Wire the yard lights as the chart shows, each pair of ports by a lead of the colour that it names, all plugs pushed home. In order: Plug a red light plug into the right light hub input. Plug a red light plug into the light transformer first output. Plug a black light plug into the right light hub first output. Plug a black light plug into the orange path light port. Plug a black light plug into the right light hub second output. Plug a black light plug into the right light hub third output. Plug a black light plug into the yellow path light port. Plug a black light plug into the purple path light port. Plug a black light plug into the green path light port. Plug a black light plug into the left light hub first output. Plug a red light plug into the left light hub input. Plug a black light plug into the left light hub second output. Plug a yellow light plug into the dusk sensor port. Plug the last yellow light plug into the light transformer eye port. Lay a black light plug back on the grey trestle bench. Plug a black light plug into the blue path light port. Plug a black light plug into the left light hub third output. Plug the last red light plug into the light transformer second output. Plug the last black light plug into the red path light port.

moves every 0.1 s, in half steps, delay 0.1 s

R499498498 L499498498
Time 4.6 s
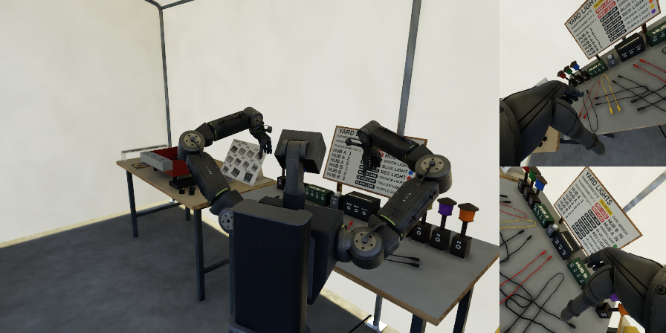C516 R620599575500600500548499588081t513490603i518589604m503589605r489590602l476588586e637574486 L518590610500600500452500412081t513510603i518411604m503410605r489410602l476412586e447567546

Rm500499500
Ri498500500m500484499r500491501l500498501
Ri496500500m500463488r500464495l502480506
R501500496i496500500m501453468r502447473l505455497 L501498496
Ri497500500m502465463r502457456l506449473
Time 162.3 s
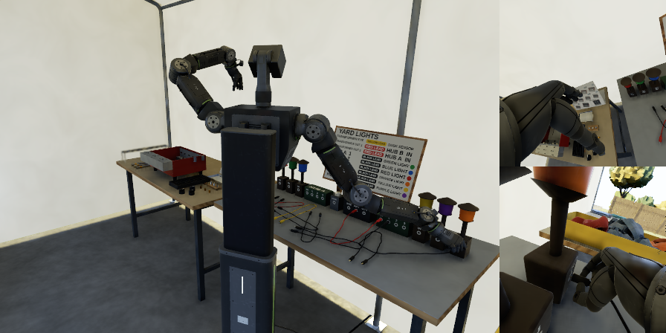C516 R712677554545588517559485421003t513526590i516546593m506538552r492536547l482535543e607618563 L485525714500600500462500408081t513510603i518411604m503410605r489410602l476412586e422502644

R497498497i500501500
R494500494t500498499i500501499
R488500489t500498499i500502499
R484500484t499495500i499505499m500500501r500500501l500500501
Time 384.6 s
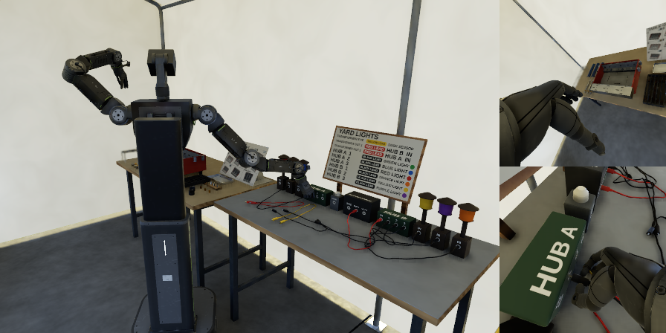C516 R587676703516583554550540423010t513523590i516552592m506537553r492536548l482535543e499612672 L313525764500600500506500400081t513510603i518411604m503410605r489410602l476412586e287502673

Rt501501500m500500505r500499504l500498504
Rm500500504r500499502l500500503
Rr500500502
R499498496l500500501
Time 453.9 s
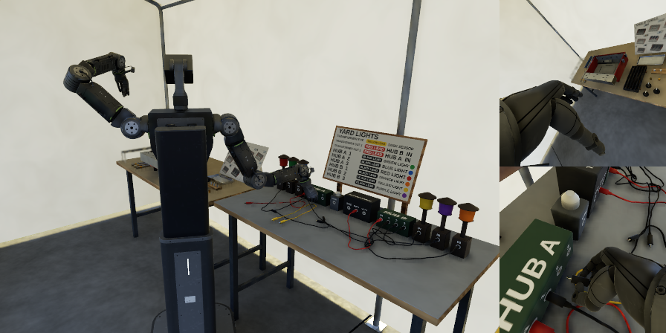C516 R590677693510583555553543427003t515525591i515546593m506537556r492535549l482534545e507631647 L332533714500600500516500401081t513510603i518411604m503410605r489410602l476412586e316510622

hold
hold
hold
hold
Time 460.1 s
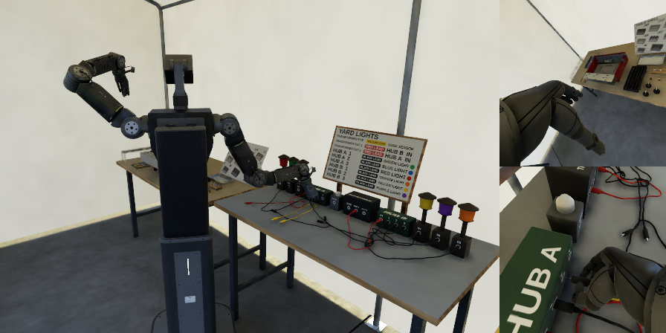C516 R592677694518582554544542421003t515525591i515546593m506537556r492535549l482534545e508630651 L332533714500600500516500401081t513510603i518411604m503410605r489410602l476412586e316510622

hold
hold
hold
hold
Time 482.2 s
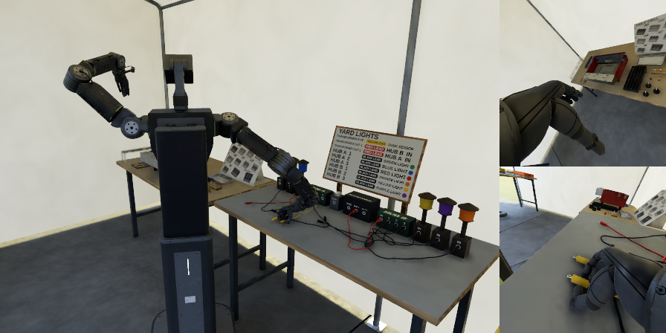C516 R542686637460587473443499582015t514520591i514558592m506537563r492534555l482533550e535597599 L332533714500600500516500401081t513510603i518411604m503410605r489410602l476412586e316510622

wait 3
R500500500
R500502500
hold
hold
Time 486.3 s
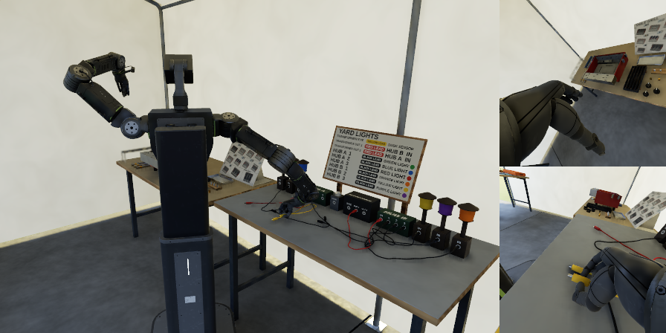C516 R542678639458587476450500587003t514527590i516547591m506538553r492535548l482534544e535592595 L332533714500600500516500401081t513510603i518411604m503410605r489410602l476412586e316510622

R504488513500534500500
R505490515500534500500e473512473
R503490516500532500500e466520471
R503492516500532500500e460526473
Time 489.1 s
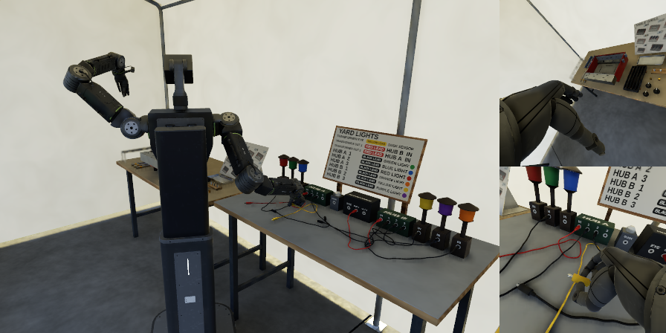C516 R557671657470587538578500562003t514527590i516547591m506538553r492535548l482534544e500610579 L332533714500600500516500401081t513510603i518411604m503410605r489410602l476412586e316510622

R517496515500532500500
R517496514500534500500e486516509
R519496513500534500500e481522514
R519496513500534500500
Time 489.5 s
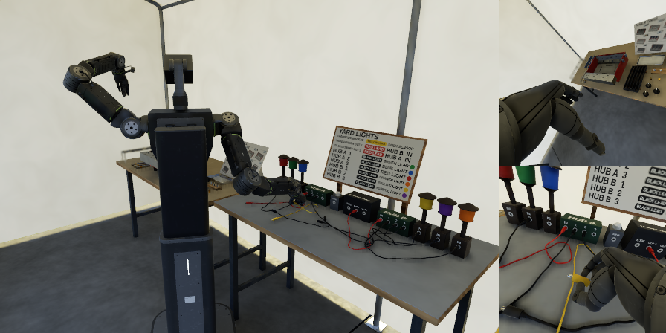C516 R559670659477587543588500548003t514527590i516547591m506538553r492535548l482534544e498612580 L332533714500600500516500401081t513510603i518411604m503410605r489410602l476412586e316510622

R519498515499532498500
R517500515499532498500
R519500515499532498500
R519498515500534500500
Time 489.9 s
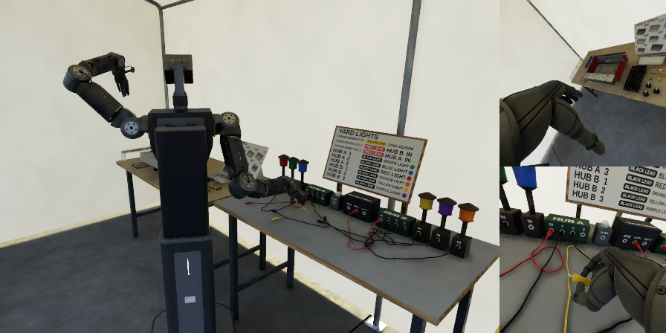C516 R563670662486587547595499530003t514527590i516547591m506538553r492535548l482534544e493618585 L332533714500600500516500401081t513510603i518411604m503410605r489410602l476412586e316510622

R521498514500534500500
R521500512500534500500e479536546
R521502512500532500500e487528540
R521502512498532501500t502507497i501494498r500501499l500501499e490526543
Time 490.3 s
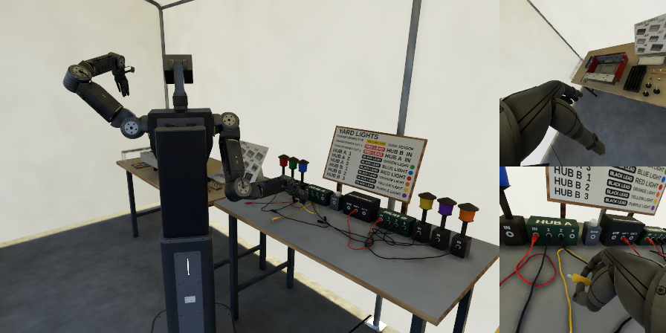C516 R567670665496587549600500508003t514527590i516547591m506538553r492535548l482534544e487627595 L332533714500600500516500401081t513510603i518411604m503410605r489410602l476412586e316510622

R524502511499532503500
R526500509499534503500
R529500506501534502500
R530502503499532503500
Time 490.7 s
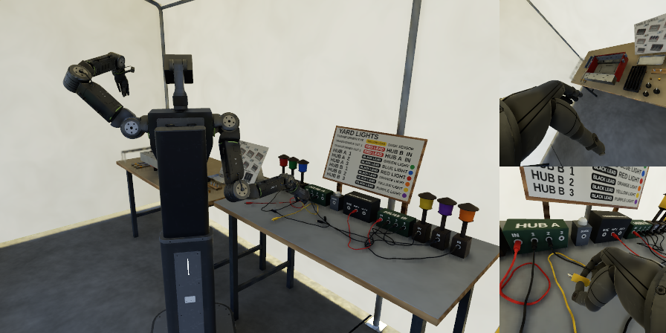C516 R572670667504587548600501490003t515527590i515547592m506538553r492535547l482535543e486631602 L332533714500600500516500401081t513510603i518411604m503410605r489410602l476412586e316510622

R534502502499532504500
R536502501499532504500
R538502501502534506500
R537502499502532506500
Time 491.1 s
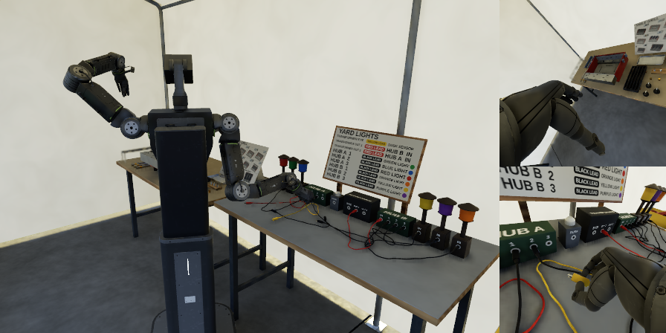C516 R578670667511588547596504471003t515527590i515547592m506538553r492535547l482535543e487634611 L332533714500600500516500401081t513510603i518411604m503410605r489410602l476412586e316510622

R539502496500532506500
R541500496499532504500
R541502497499534504500
R544500499501532504500
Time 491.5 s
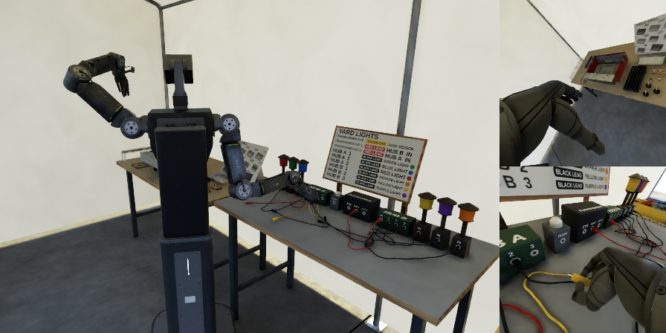C516 R585670667517588545588507453003t515527590i515547592m506538553r492535547l482535543e490636621 L332533714500600500516500401081t513510603i518411604m503410605r489410602l476412586e316510622

R544502501502532506500
R547504498502532506500
R549510495499532504500
R550514493497532505500t500506498i501493496r499501500l500501500
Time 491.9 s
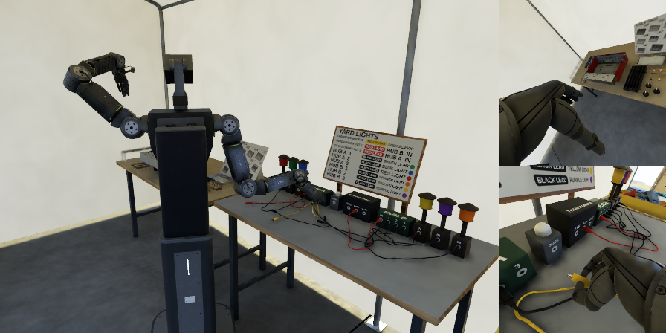C516 R593671667522588542577511437003t515527590i515547592m506538553r492535547l482535543e495636630 L332533714500600500516500401081t513510603i518411604m503410605r489410602l476412586e316510622

R556522493498532507500
R562524497498530507500
R557522507499522504500
R548516518
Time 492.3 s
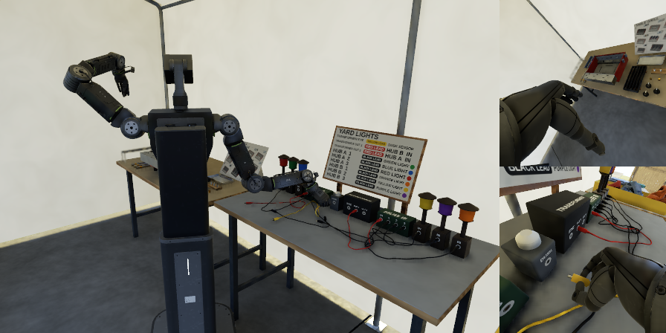C516 R603675666526589537564513424003t515527590i515547592m506538553r491536547l482536543e504633639 L332533714500600500516500401081t513510603i518411604m503410605r489410602l476412586e316510622

R534510521
R524504516500502500500
R513500507
hold
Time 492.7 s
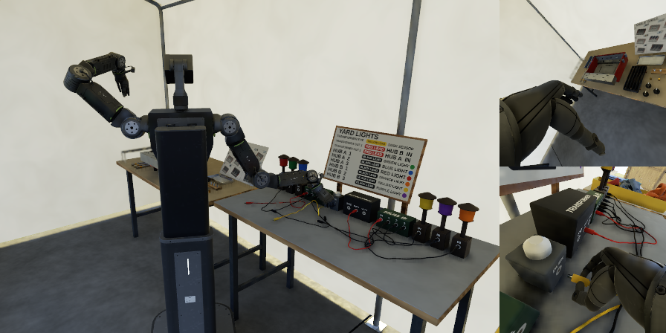C516 R609677670527590536561513422003t515527590i515547592m506538553r491536547l482536543e512629645 L332533715500600500516500401081t513510603i518411604m503410605r489410602l476412586e316510622

hold
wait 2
R503498501501502497500
R503498503505506494500
R506496505506508494500
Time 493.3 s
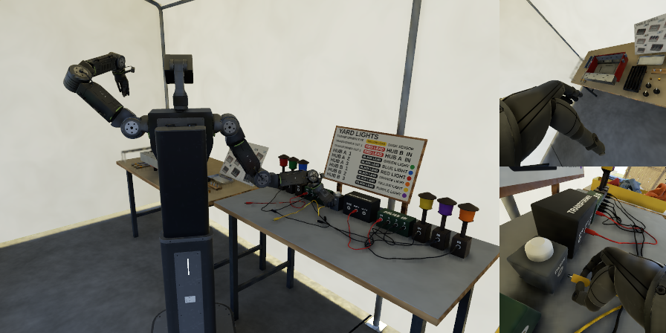C516 R610677670527589536560513421003t515527590i515547592m506538553r491536547l482536543e513628645 L332533714500600500516500401081t513510603i518411604m503410605r489410602l476412586e316510622

R504496505506508494500
hold
hold
hold
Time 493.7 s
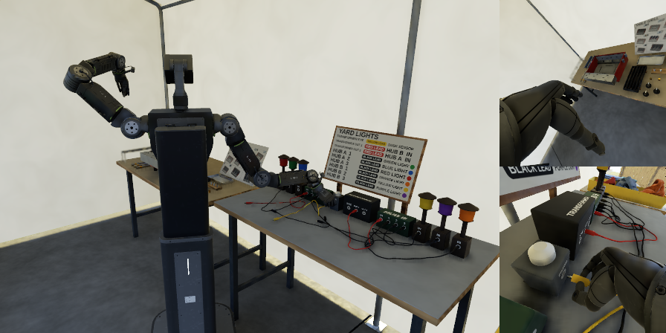C516 R611677671532587537557514419003t515527590i515547592m506538553r491536547l482536543e512628647 L332533714500600500516500401081t513510603i518411604m503410605r489410602l476412586e316510622

hold
hold
hold
R499498498
R501498497
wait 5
R502498499
R504498501
R507498502
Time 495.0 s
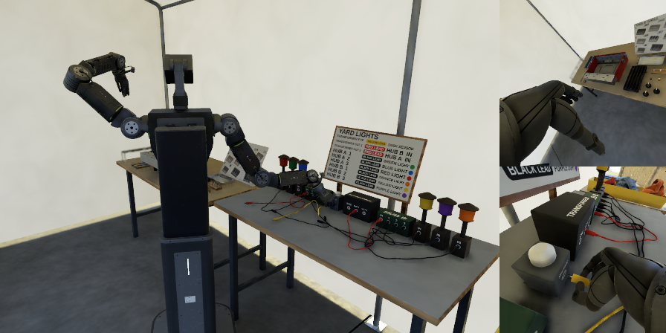C516 R611677671532587537557514419003t515527590i515547592m506538553r491536547l482536543e513628647 L332533714500600500516500401081t513510603i518411604m503410605r489410602l476412586e316510622

R505498503
R505498503
R505500503
R505500503
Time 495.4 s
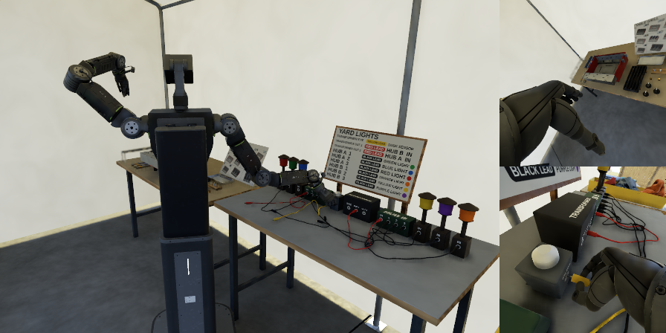C516 R612676672532587537557514419003t515527590i515547592m506538553r491536547l482536543e514627648 L332533714500600500516500401081t513510603i518411604m503410605r489410602l476412586e316510622

R505500503
R505498503
R505498503
R505498503
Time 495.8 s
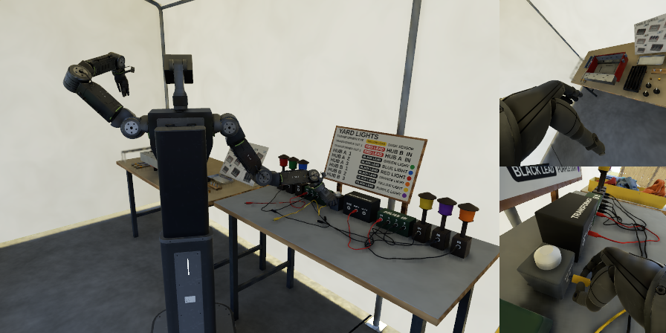C516 R613676672532587537557514419003t514527590i515547592m506538553r491536547l482536543e515627648 L332533714500600500516500401081t513510603i518411604m503410605r489410602l476412586e316510622

R506498505
R508498504
R508500506t502505498i502493495
R502500499
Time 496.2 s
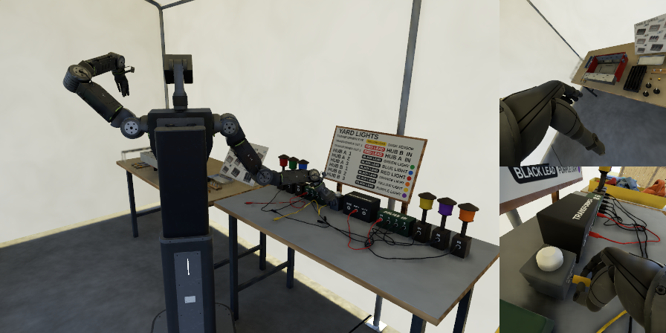C516 R613676673532587537557514419003t513527590i515547592m506538553r491536547l482536543e516626648 L332533714500600500516500401081t513510603i518411604m503410605r489410602l476412586e316510622

R499500498
hold
hold
hold
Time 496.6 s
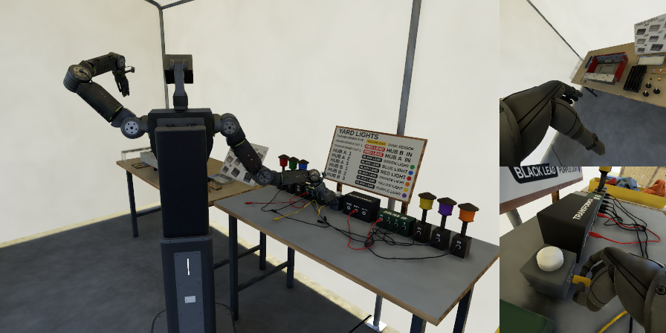C516 R613676673532587537557514419003t514527590i517547591m506538553r491536547l482536543e515626648 L332533714500600500516500401081t513510603i518411604m503410605r489410602l476412586e316510622

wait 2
R497500499t501503499i500497498
R497500497t500499500i500500501
Ri500501500
R497500497t500498500i500502500
R494502494t500498500i500502499
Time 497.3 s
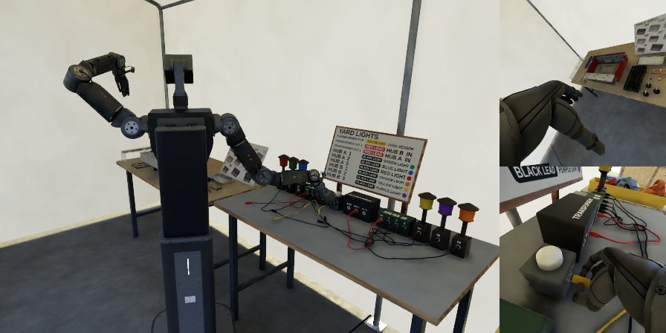C516 R613676673532587537557514419005t514525590i517548592m506538553r491536547l482536543e515627648 L332533715500600500516500401081t513510603i518411604m503410605r489410602l476412586e316510622

R489502491t500496500i500503500
R483500486t500495500i499508500m500499504r500500502l500499501
R479500486t500498500i498507500m500499505r500500503l501498503
R480500490m500500505r501497504l501498505
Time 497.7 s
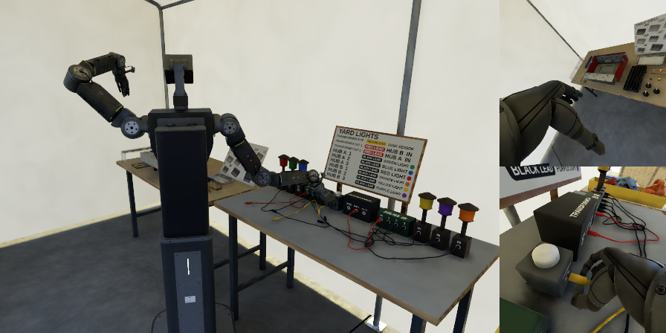C516 R611677671532587537557514419012t514521590i516554592m506537555r491536548l482535543e512628647 L332533714500600500516500401081t513510603i518411604m503410605r489410602l476412586e316510622

R487502492m499500505r500498505l500499503
Ri499501500m499500505r500499502
R497500497r500500502l500500501
Rr500500502
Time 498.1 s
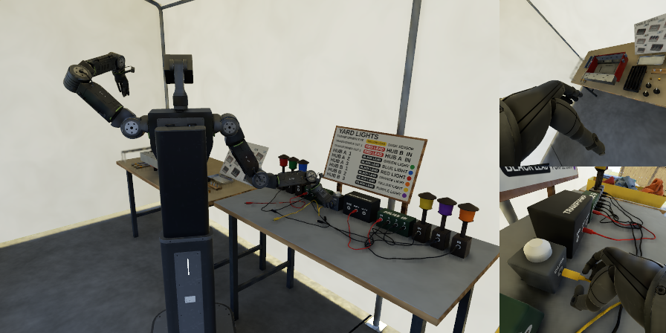C516 R609677670532587537557514419013t514521590i515557592m505537561r491534552l482533547e510630646 L332533714500600500516500401081t513510603i518411604m503410605r489410602l476412586e316510622

Rl500500501
Rr500500502l500500501
Rl500500501
Rl500500501
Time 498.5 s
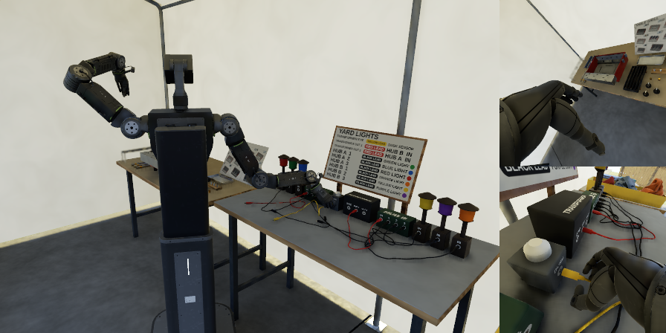C516 R609677670532587537557514419013t514521590i514558592m505537562r491534555l482533548e510630646 L332533714500600500516500401081t513510603i518411604m503410605r489410602l476412586e316510622

Rl501500502
hold
Rt501502500i500497500
R503498497t501504500i500495500
R505498496
Rt500503500i500495500
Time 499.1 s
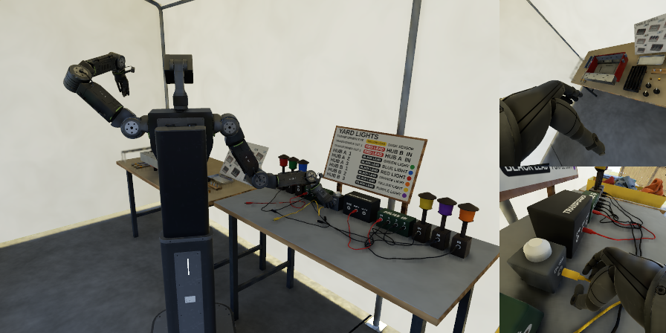C516 R609677670532587537557514419011t514523590i514555592m505537562r492534555l483533550e510630646 L332533714500600500516500401081t513510603i518411604m503410605r489410602l476412586e316510622

Rt500502500i501495500
Rt500502500i501495500
Rt500502501i501495500
Rt500503501i500495500
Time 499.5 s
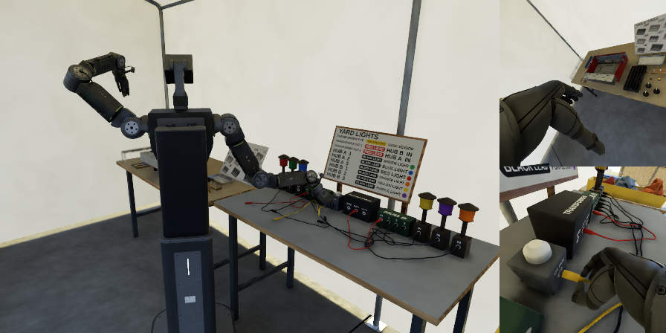C516 R609677670532587537557514419004t515526590i515550592m505537562r492534555l482533550e511629646 L332533714500600500516500401081t513510603i518411604m503410605r489410602l476412586e316510622

Rt500503500i500495500
Rt500504499i501495499
Rt500502498i500497498
Rt501505497i501494496m500500498r500500498l500500498
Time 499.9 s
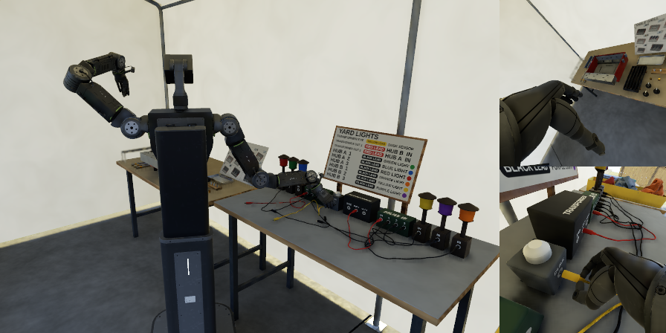C516 R609677670532587537557514419000t514528591i516546593m505537562r492534555l483533550e511629646 L332533714500600500516500401081t513510603i518411604m503410605r489410602l476412586e316510622

Rt501510495i502490494m500500497
R502498499t501511495i502490494r500500497l500500498
R504498501m500500497l500500498
R505498503t501508496i501493496r500500498
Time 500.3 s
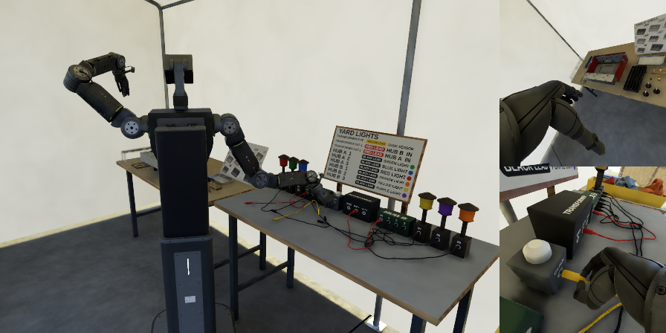C516 R609677670532587537557514419000t514530590i516543591m505537559r492534553l482533548e511629646 L332533714500600500516500401081t513510603i518411604m503410605r489410602l476412586e316510622

R506498505t502509496i502492495m500500497r500500498l500500498
R507496508i500491495r500500498
R509496510t502509496m500500498r500500498l501501498
R509496510m500500498r500500498
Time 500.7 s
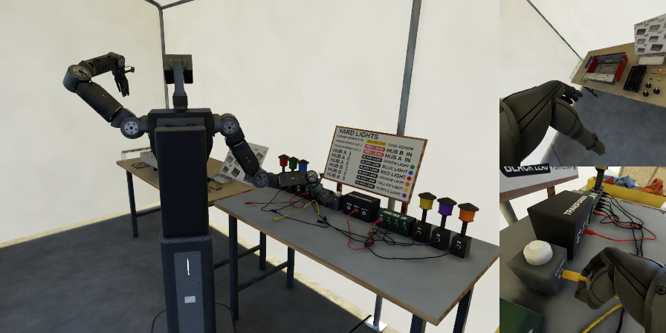C516 R610677670532587537557514419000t513532590i516541590m505537556r492534550l482533546e512629646 L332533714500600500516500401081t513510603i518411604m503410605r489410602l476412586e316510622

R511496509
R514498510t503508496i501492496m500500498r500501498l500500498
R514498512
R515498514499500498500
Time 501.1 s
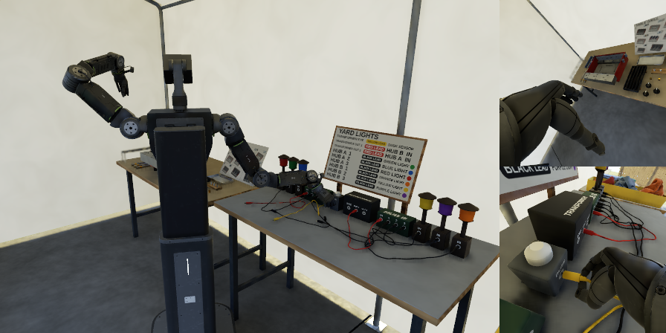C516 R610677670532587537557514419000t513532589i517541590m505538554r492534548l482534544e512628647 L332533714500600500516500401081t513510603i518411604m503410605r489410602l476412586e316510622

R503502501500500500500
hold
Rt503508496i501492495r500501500l500501500
R501500504i501492495
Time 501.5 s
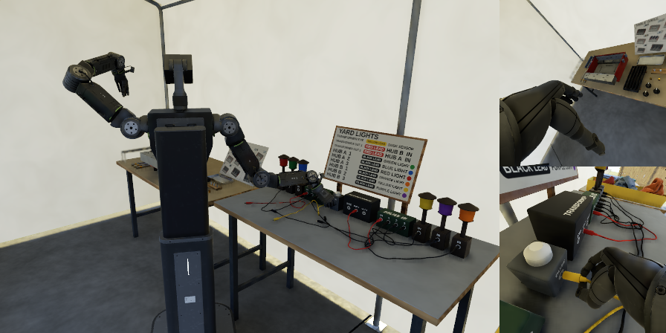C516 R610677670532587538557514419000t513533589i517541590m505537553r492535547l482534543e512629647 L332533714500600500516500401081t513510603i518411604m503410605r489410602l476412586e316510622

Rt503508496
Rr499501499
hold
R499498503t503504498i501497497m500500502r500500501l500500501
R496496501t502496500i499506500m500499506r500498505l501498503
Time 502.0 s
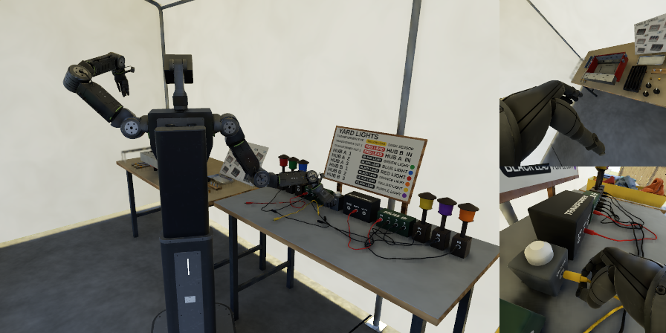C516 R610677670532587537557514419000t512534590i517541591m505537553r491536547l482535543e512629647 L332533714500600500516500401081t513510603i518411604m503410605r489410602l476412586e316510622

R496496499499500498500t502491502i498513501m500500507l500499504
Rt502489502i497514501m500501507r500499507l500499503
R497498499t502490502m500501507
R497496499t501494499i499503500m500499505l500500501
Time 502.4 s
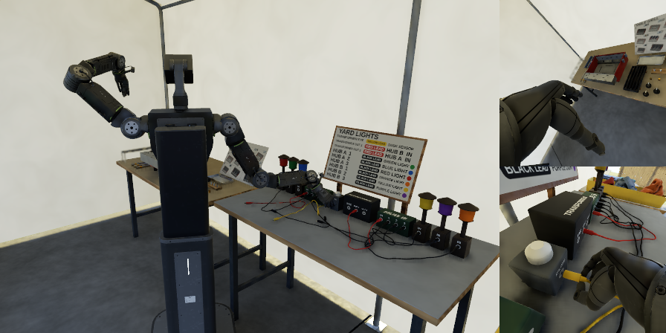C516 R610677671533587537557513419006t514527591i515552592m505537559r491534552l482534547e511629646 L332533714500600500516500401081t513510603i518411604m503410605r489410602l476412586e316510622

Rt500499499m500499501l500500501
R497494497t500502499l500500501
Rm500500499l500500501
Rl500500501
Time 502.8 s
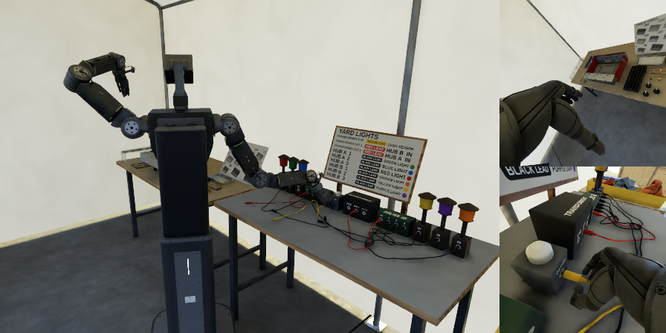C516 R609676671533587537557513419011t515522591i514555592m505537562r492534555l482534548e511629646 L332533714500600500516500401081t513510603i518411604m503410605r489410602l476412586e316510622

R497498499
Rl501499502
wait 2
R499502496
Rt500502500i500497500
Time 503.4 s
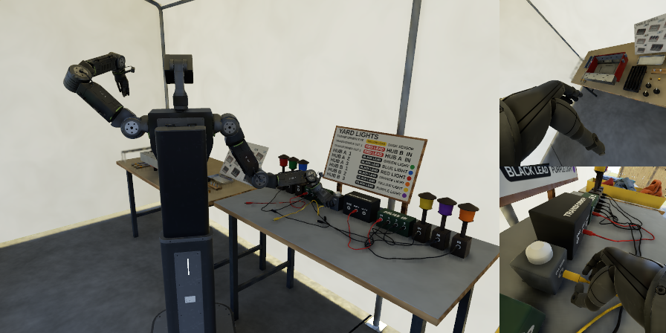C516 R609676671533587537557513419009t515524590i514555592m505537562r492534556l482533550e510630646 L332533714500600500516500401081t513510603i518411604m503410605r489410602l476412586e316510622

R498502494t500504500i501495500
Rt500504500
Rt500503500i501495500
R499500498i500495500
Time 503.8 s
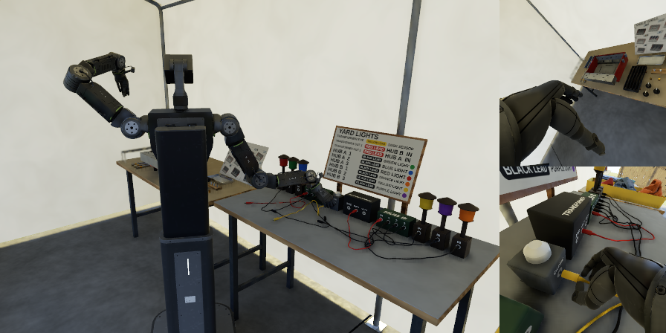C516 R609676670533587537557513419004t515527590i515551592m505537562r492534556l482533550e510630646 L332533714500600500516500401081t513510603i518411604m503410605r489410602l476412586e316510622

Rt500502500i500495500
Rt500503500i501495500
Rt500499500i501495500
Rt500502499i500497499l500500499
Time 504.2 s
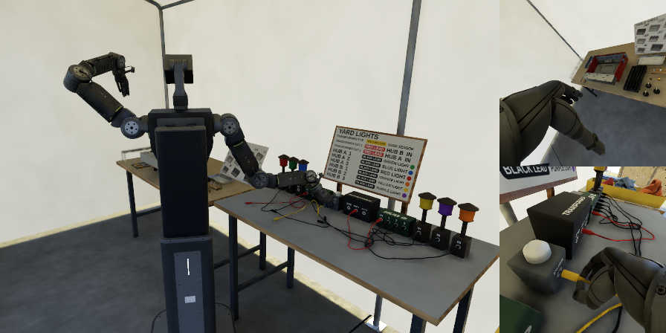C516 R609677670533587537557513419000t514529591i516546592m505536562r492534556l482533550e510630646 L332533714500600500516500401081t513510603i518411604m503410605r489410602l476412586e316510622

Rt501505497i501495496m500500498r500500498l500500498
Rt501509496i501493495m500500497
Rr500500497l501500498
Rm500500497l501500498
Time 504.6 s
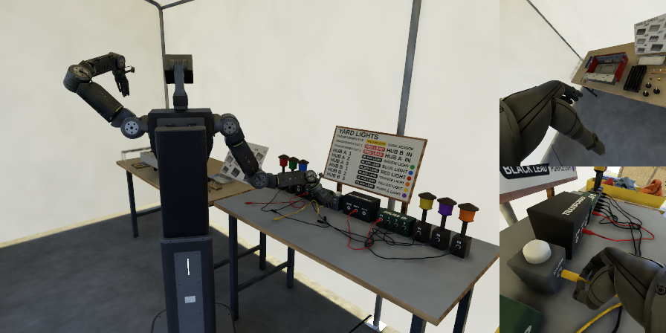C516 R609677670533587537557513419000t515530590i516544591m505537559r492534553l483533548e510630646 L332533715500600500516500401081t513510603i518411604m503410605r489410602l476412586e316510622

Rr500500498
Rt501504498i501496498m500500497r500500498l500500498
Rr500500498l500500498
Rm500500497r500500498
Rt500505498r500501498l500501499
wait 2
Rt500504498i500497498m500501500
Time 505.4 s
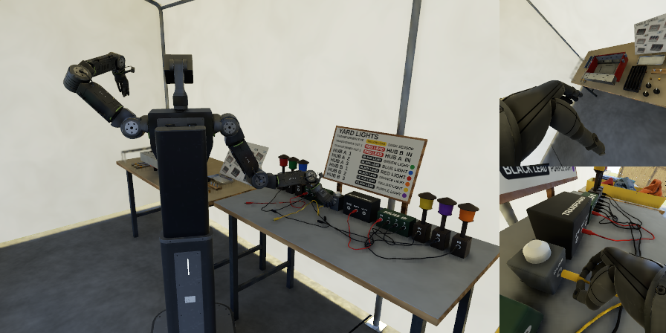C516 R609677670533587537557513419000t515530590i516545592m505537554r492535549l482534545e510630646 L332533714500600500516500401081t513510603i518411604m503410605r489410602l476412586e316510622

Rt500501499i500501499m500500503r500500502l500500501
Rt500498500i499506500m500501504r500498503l500499504
Rt500496500i499507500m500498505r500499505l500499504
Rt500496501i499507500m500498504
Ri499503500m500499503r500501503
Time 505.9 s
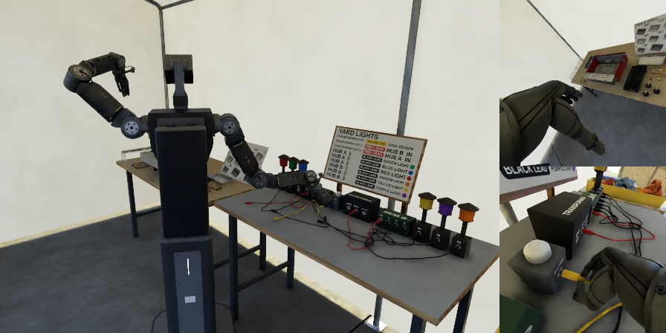C516 R609677670533587537557513419004t515527590i515551591m505536559r492533553l482533548e510630646 L332533714500600500516500401081t513510603i518411604m503410605r489410602l476412586e316510622

Rt500499500i500501500l500500501
Rm500501501l500500501
R499498498m500501501
R499496498m500501501
R499494498
hold
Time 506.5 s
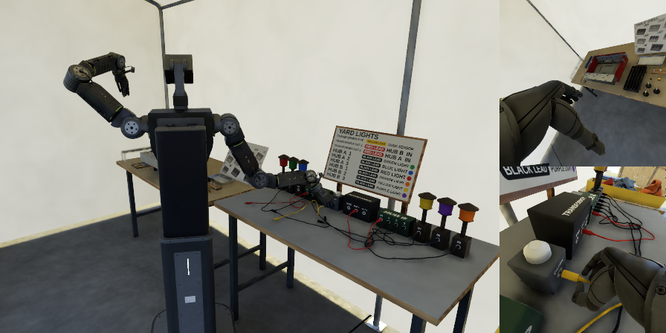C516 R609676670533587537557513419007t514525590i515553591m505536562r492534555l482533550e510630646 L332533714500600500516500401081t513510603i518411604m503410605r489410602l476412586e316510622

Rt500501500
hold
Rt500504500i500495500
hold
Ri501495500
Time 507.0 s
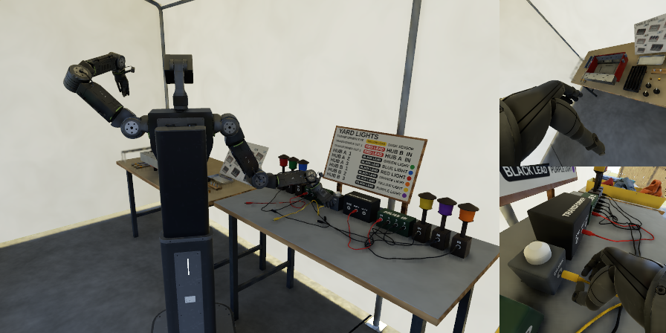C516 R609676670533587537557513419002t514528590i515550592m505537562r492534555l482533550e510630646 L332533714500600500516500401081t513510603i518411604m503410605r489410602l476412586e316510622

Rt500502500i501495500
Rt500502500i501495500
Rt500503501i500495500
Rt500501499i500498498
